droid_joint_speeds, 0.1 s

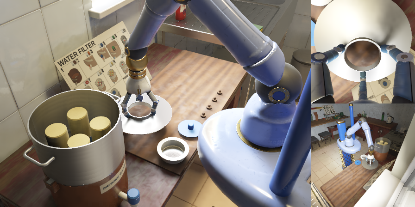R joints -27 41 -21 109 25 34 -29, 497 85 96, 0 0 -100, 94 34 0, 91, tips 0 -55 147, 46 27 147, -45 26 147. Torso joints 585. Base. Camera -148 672 805, 54 -57 -62, -73 -68 -1

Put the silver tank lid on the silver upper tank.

[-0.10, -0.35, -0.20, -0.01, -0.29, 0.40, 0.08, 0.47, 0.000, 0.000, 0.000, 0.000, 0.000, 0.000, 0.000, 0.000, 0.000, 0.000, 0.000, 0.000, 0.00]
